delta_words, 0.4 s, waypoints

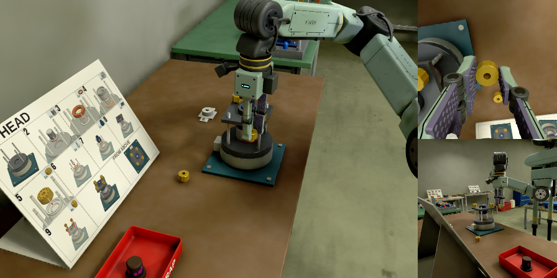R 88 457 739, -1 100 0, -47 0 -88, 26. Base. Camera 643, 0 55 84, 100 1 0

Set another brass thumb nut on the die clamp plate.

R right 28 up 45 away 77 ccw 26 close 8 B500500500
